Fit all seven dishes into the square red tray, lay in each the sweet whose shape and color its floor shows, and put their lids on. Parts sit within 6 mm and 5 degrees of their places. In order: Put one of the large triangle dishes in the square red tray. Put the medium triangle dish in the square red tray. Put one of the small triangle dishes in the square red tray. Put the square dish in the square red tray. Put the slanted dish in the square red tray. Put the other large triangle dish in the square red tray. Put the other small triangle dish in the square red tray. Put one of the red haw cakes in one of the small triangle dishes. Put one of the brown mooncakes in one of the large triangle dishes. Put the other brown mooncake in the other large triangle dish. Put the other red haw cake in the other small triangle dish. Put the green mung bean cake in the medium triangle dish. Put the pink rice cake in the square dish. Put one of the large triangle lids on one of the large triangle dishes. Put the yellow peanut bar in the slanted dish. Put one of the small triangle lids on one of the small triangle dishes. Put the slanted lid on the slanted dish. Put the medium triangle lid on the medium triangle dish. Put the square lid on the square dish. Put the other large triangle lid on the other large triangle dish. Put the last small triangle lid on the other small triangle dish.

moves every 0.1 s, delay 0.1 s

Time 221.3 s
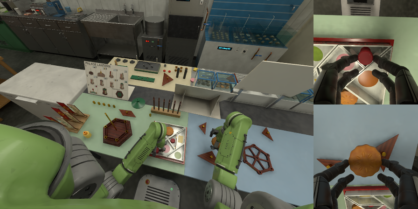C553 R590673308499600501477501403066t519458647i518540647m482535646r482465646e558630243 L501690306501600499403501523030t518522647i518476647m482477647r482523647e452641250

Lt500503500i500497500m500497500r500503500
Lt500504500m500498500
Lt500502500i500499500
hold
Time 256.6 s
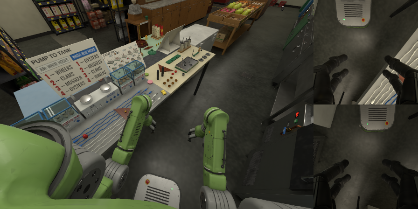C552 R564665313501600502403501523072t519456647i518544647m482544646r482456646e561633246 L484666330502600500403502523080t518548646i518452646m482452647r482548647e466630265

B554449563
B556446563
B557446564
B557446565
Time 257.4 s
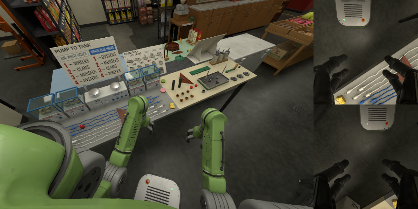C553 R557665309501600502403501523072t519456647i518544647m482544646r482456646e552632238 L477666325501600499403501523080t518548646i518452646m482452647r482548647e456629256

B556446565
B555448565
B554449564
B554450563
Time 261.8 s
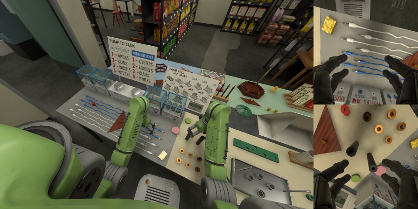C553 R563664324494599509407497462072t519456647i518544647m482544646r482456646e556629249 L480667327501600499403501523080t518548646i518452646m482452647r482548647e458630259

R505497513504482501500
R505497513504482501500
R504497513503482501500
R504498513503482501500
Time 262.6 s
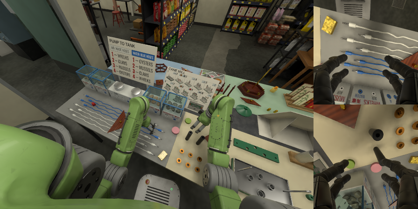C553 R566663334484598510440498420072t519456647i518544647m482544646r482456646e560625259 L480667327501600499403501523080t518548646i518452646m482452647r482548647e458630259

R501503513504483501500
R500508522502489501500
R499515531501495500500
R497522535
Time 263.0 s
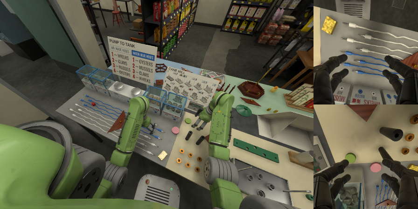C553 R567666342480597510457500410072t519456647i518544647m482544646r482456646e562624268 L480667327501600499403501523080t518548646i518452646m482452647r482548647e458630259

R495526534
R494525531
R495521527
R496515519
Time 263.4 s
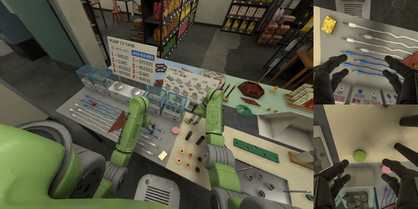C553 R565676356480598509458500409072t519456647i518544647m482544646r482456646e562624278 L480667327501600499403501523080t518548646i518452646m482452647r482548647e458630258

R497509512
R498505505
hold
hold
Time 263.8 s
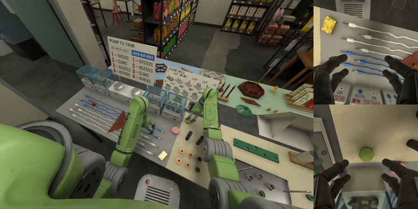C553 R564680361480598510458500409072t519456647i518544647m482544646r482456646e562623281 L480667327501600499403501523080t518548646i518452646m482452647r482548647e458630258

hold
R499504499e500506501
R497509500
R495517501
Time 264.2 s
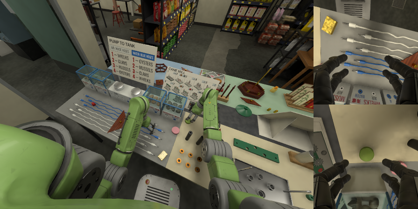C553 R564681361480597510458501409072t519456647i518544647m482544646r482456646e562624281 L480667327501600499403501523080t518548646i518452646m482452647r482548647e458629259

R494522503
R493526501
R494524501501500500500
R496520500
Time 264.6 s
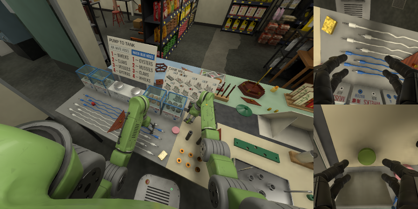C553 R561690362480598510458501409072t519456647i518544647m482544646r482456646e561626282 L480666327501600499403501523080t518548646i518452646m482452647r482548647e458629258

R498516499
R500511499
R500507499
R500504499
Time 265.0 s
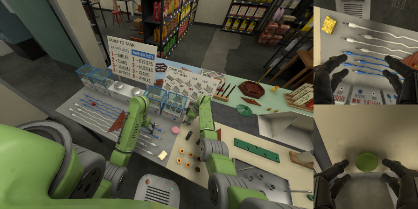C553 R560697362480597510458501409072t519456647i518544647m482544646r482456646e561627282 L480666327501600499403501523080t518548646i518452646m482452647r482548647e458629258

hold
hold
Rt500503500i500498500m500497501r500503501
Rt500508500i500492500m500491501r500509501
Rt500512500i500488500m500488500r500512500
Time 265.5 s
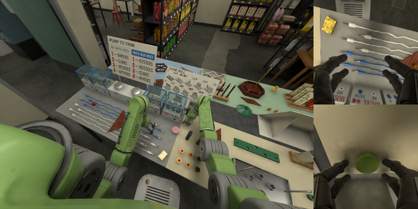C553 R560697362480597510458501409071t519457647i518544647m482543647r482457647e561627282 L480666327501600499403501523080t518548646i518452646m482452647r482548647e458629259

Rt500510500i500488500m500489500r500510500
Rt500505500i500495500m500495500r500505500
Rt500503500i500495500m500497500r500503500
Rt500504499i500494499m500495499r500505499
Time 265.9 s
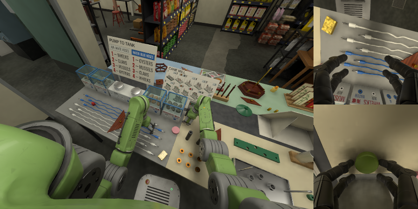C553 R560697362480597510458501409051t519468647i518535647m482532647r482468647e561627283 L480666327501600499403501523080t518548646i518452646m482452647r482548647e458629259

Rt500510498i500486498m500487497r500513497
Rt500513497i500480496m500481495r500519495
Rt500505499i500492499m500494499r500505499
Rt499500500i500499500m500508502r500492502
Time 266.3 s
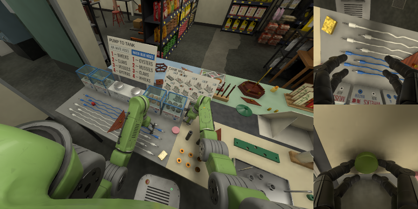C553 R560697362480597510458501409044t519471646i518532646m482518644r482482643e561627282 L480666327501600499403501523080t518548646i518452646m482452647r482548647e458629259

R500499499
R501496498i500501500r500491502 L504500499
R502492498t500501500 L509500500501499500500
R503486498i500499500e501500500 L516500500502498500500e502501503
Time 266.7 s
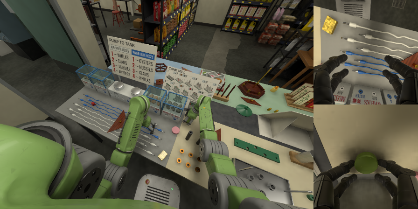C553 R561696362480597511458501409047t518470647i518533646m482528646r482472646e561627282 L481667327501600499403501523080t518548646i518452646m482452647r482548647e458629259

R503481497e501499498 L522500501503498499500e503501504
R504476497e501496498 L528501501503498499500
R504474497e502493499 L532501502504497499500
R505473496e501496501 L533501502504497499500e508500508
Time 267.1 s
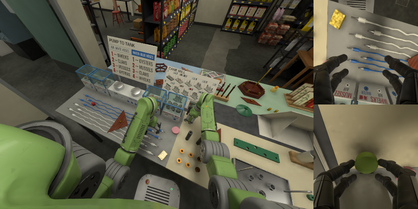C553 R562687361480597511458502409048t518470647i518534647m482529646r482471646e562626280 L493667328502600504402501519080t518548646i518452646m482452647r482548647e460631262

R505473494 L533501502504497499500e509499508
R506472491 L534501502504497499500
R506471486 L534500502504497498500
R506469480 L533500502504497498500
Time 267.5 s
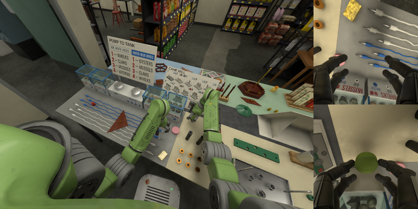C553 R565676358480597511457502410048t518470647i518533647m482529646r482471646e562626277 L507668329502600509401500515080t518548646i518452646m482452647r482548647e465632265

R506468474 L532501502504497498500
R507468471 L532502503505496499500
R508470469 L532504504505496499500
R508474466499498500500 L530508507
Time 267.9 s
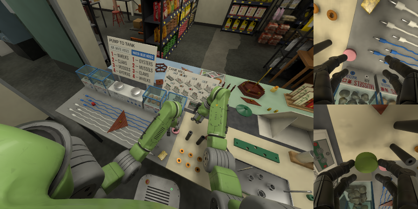C553 R568663347480597512457503410048t518470647i518533647m482529646r482471646e562625270 L521670331502599516400500510080t518548646i518452646m482452647r482548647e471633270

R509479463499496500500 L527512510
R510486461499493500500 L524516513501500499500
R511492460499490500500 L521519514
R510497462498489499500 L517518514
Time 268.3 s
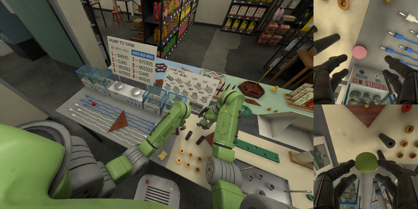C553 R572656331480597511466503406048t518470647i518533647m482529646r482471646e562623258 L532676337502599517400500509080t518548646i518452646m482452647r482548647e478634275

R508499466498491499500 L513516512
R506501474499493500500 L508512509
R503501483499495500500 L504508506
R501500491 L501504503
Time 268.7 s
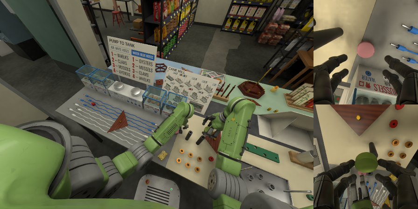C553 R575656320479597508476503403048t518470647i518533647m482529646r482471646e560621250 L537682341502599517400501509080t518548646i518452646m482452647r482548647e482634279

hold
hold
hold
hold
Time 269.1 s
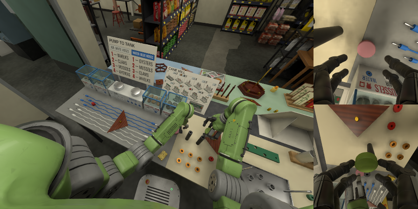C553 R576656319479598507476502403048t518470647i518533647m482529646r482471646e560620250 L537682341503599517400501509080t518548646i518452646m482452647r482548647e482634279

hold
hold
L498499500
hold
L498499499
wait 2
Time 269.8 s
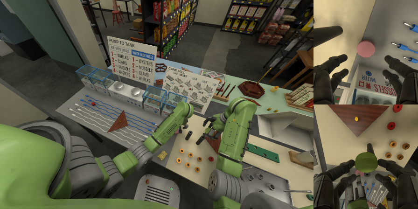C553 R576656319479598507476502403048t518470647i518533647m482529646r482471646e560620250 L536682341503599517400501509080t518548646i518452646m482452647r482548647e481634279

L499504500
L499509501
L500517502
L500523503
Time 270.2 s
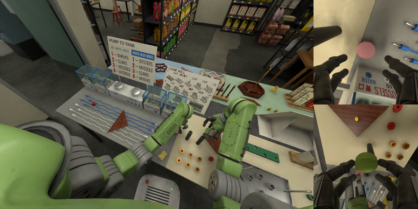C553 R576656319479598507476502403048t518470647i518533647m482529646r482471646e560620250 L536686342502599517400501509080t518548646i518452646m482452647r482548647e482635279

L499525503
L499522503
L499519501
L499515500
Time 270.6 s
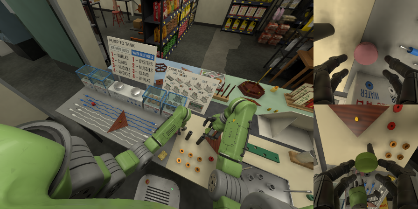C553 R576656319479598507476502403048t518470647i518533647m482529646r482471646e560620250 L537696343502599517400501509080t518548646i518452646m482452647r482548647e482637279

L499511499
L499507499
hold
hold
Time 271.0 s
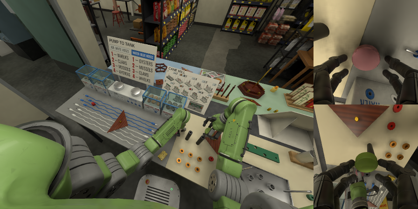C553 R576656319479598507476502403048t518470647i518533647m482529646r482471646e560620250 L536700343503599517400501509080t518548646i518452646m482452647r482548647e481637279

hold
Re499492499 L500499504e500501501
L501499508
L501499507
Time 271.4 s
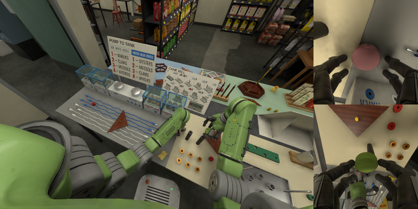C553 R576656319479598507476502403048t518470647i518533647m482529646r482471646e560619250 L537699345503598517400501509080t518548646i518452646m482452647r482548647e481638280

hold
hold
hold
Lt500497500i500503500m500502500r500498500
Lt500492500i500509500m500508500r500492500
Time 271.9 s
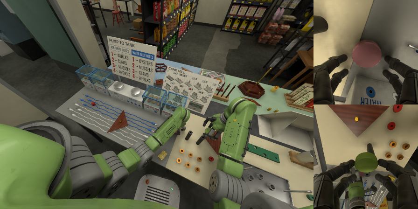C553 R576656319479598507476502403048t518470647i518533647m482529646r482471646e560618249 L537699346503599517400501509080t518548646i518452646m482452647r482548647e482637281

Lt500488500i500512500m500511500r500488500
Lt500498500i500505500m500505500r500495500
Lt500486498i500522497m500522497r500478497
Lt500497500i500503500m500503500r500497500
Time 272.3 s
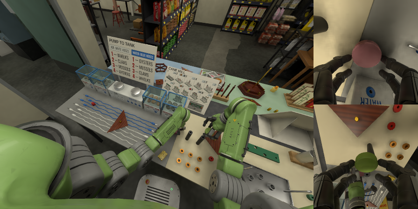C553 R576656319479598507476502403048t518470647i518533647m482529646r482471646e560618249 L537699346503599517400501509059t518539646i518464646m482463647r482537647e482637281

Lt500489499i500514498m500514498r500485498
Lt500499501i500497501m500494501r500506501
Li500497500
Li500496501
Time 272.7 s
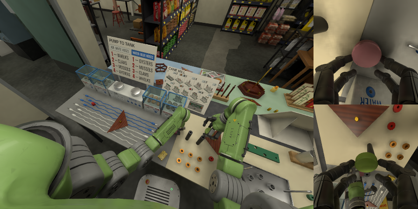C553 R576656319479598507476502403048t518470647i518533647m482529646r482471646e560618249 L537699346503599517400501509055t518536647i518465647m482468646r482532646e482637281

hold
Li500500501
Li500501500
Lt500502500i500498500m500497500r500503500
Lt500506499i500493499m500493500r500507500
Li500492499
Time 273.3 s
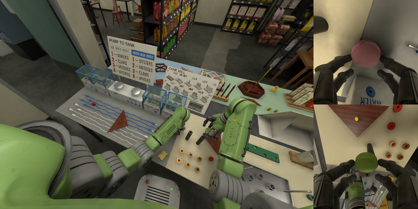C553 R576656319479598507476502403048t518470647i518533647m482529646r482471646e560618249 L537699346503599517400501509057t518536647i518463647m482464647r482536647e482637281

hold
Li500498500
Li500501500
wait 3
L500499496
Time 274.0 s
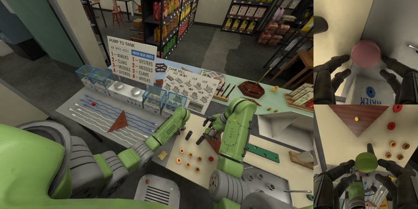C553 R576656319479598507476502403048t518470647i518533647m482529646r482471646e560618249 L537699346503599517400501509068t518542646i518457646m482458647r482542647e482637281

L500499494
L499499495
hold
hold
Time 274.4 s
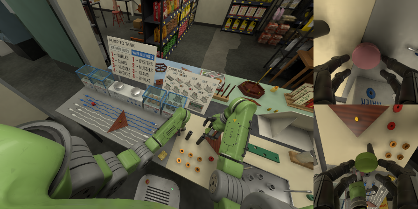C553 R576656319479598507476502403048t518470647i518533647m482529646r482471646e560618249 L537699344503599517400501509068t518542646i518457646m482458647r482542647e482637280

hold
Lt500495500i500505500m500505500r500495500
hold
Lt500495500i500505500m500505500r500495500
Lt500497500i500505500m500505499r500495499
Lt500488498i500517497m500517497r500483497
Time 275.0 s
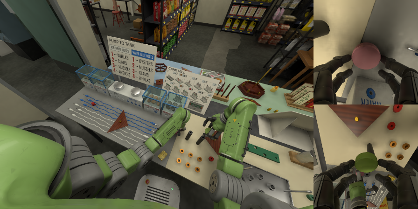C553 R576656319479598507476502403048t518470647i518533647m482529646r482471646e560618249 L537699344503599517400501509059t518537646i518462646m482463647r482537647e482637280

Lt500486498i500521496m500520496r500480496
Lt500489498i500516497m500513497r500487497
Lt500490499i500513498m500503500r500497500
Lt500493499i500510499m500495502r500505502
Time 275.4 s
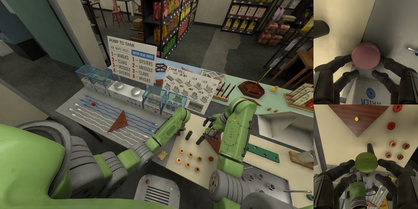C553 R576656319479598507476502403048t518470647i518533647m482529646r482471646e560618249 L537699344503599517400501509054t518535646i518465646m482480643r482520643e482637280

Lt500494499i500507499m500492502r500508502
Lt500495500i500506500m500492502r500508502
L499498499t500497500i500505500m500493501r500507501
L499494498i500504500m500495501r500505501
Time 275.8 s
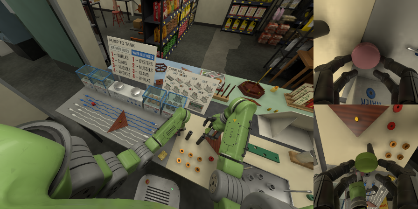C553 R576656319479598507476502403048t518470647i518533647m482529646r482471646e560618249 L537699344503599517400501509055t518535647i518464647m482472646r482527646e482637280

L499489497
L499483496t500498499i500504499m500497500r500502500
L499478495r500502500
L499474495i500503499
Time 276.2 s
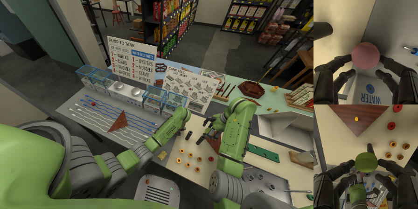C553 R576656319479598507476502403048t518470647i518533647m482529646r482471646e560618249 L537695343503598517400501509056t518535647i518464647m482469646r482531646e482637279

L496473494i500503500
L491473494
L484475494t500498500i500503500
L475477493499502500500
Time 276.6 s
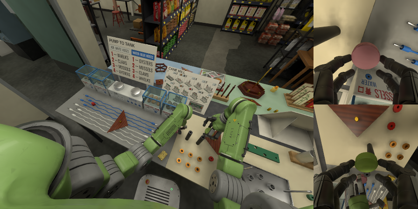C553 R576656319479598507476502403048t518470647i518533647m482529646r482471646e560618249 L535683341503598517400502509056t518535646i518463647m482467646r482532646e479636277

L467479492499504500500r500501500
L461482492500504500500
L458483492500504501500
L456484492500504501500
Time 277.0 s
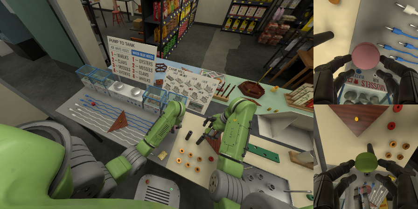C553 R576656319479598507476502403048t518470647i518533647m482529646r482471646e560618249 L521675338505598517401503514056t518536646i518463647m482467646r482533646e471637272

L456484492499504501500
L455485492499504501500
L458485493500504501500
L463487494500503501500
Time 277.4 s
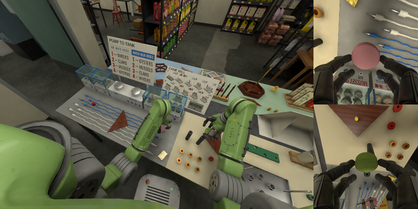C553 R576656319479598507476502403048t518470647i518533647m482529646r482471646e560618249 L503668335506598517402503520056t518536646i518463647m482467646r482533646e462636264

L470490495500502501500
L479493495500502501500
L487496497
hold
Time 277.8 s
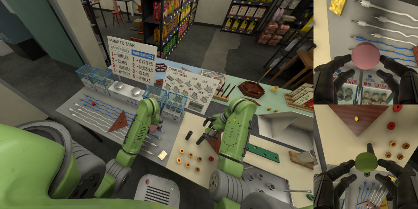C553 R576656319479598507476502403048t518470647i518533647m482529646r482471646e560618250 L493664333506598517403502524056t518536646i518463647m482467646r482533646e459634260

hold
hold
hold
B499501499
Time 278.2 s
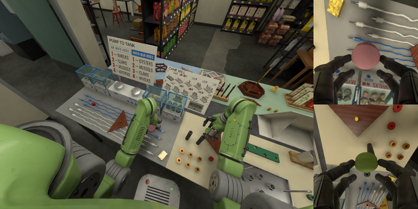C553 R576656319479598507476502403048t518470647i518533647m482529646r482471646e560618249 L492664333506598517403502524056t518536646i518463647m482467646r482533646e459634260

B497503497
B495506493
B492509489
B488512486
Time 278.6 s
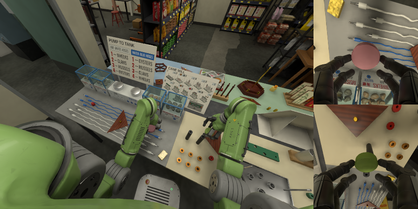C553 R576656319479598507476502403048t518470647i518533647m482529646r482471646e559618248 L492664333505598517403501524056t518536646i518463647m482467646r482533646e458634260

B485515482
Le500495501 B483519478
L498499498 B480522475
B477525472
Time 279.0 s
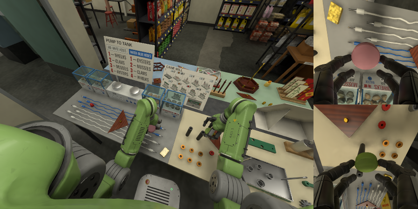C553 R576656319479598507476502403048t518470647i518533647m482529646r482471646e558618248 L492664333506598517403501524056t518536646i518463647m482467646r482533646e457634259

B475528468
B473531464
B470533461
B467536458
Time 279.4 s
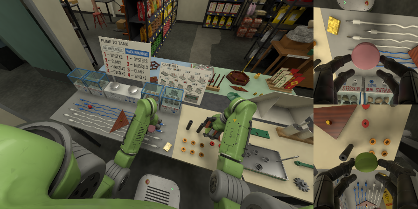C553 R576656319479598507476502403048t518470647i518533647m482529646r482471646e558618247 L492664333506598517403501524056t518536646i518463647m482467646r482533646e457634259

B466539456
B464541453
B462544450
B460546448
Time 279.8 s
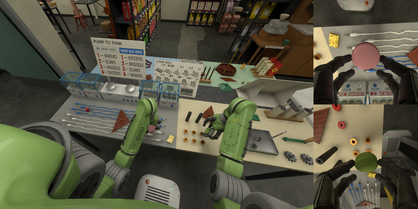C553 R576656319479598507476502403048t518470647i518533647m482529646r482471646e557618247 L492664333506598517403501524056t518536646i518463647m482467646r482533646e456634259

B458548445
B456549443
B455552441
B454554440
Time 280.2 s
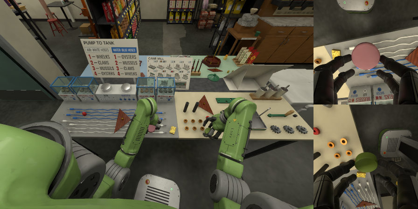C553 R576656319479598507476502403048t518470647i518533647m482529646r482471646e557618246 L492664333506598517403501524056t518536646i518463647m482467646r482533646e456634259

B453555438
B452556437
B451557435
B451559434
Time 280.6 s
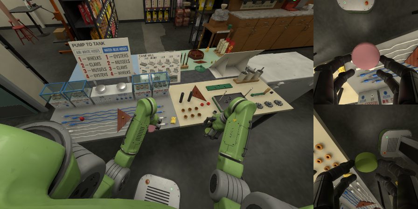C553 R575656319479598507476502403047t518470647i518533647m482529646r482471646e555618244 L491664333506598517403501524056t518536646i518463647m482467646r482533646e454634258

B449561433
B449560433
L490498494500500499500 B448560433
B449559433
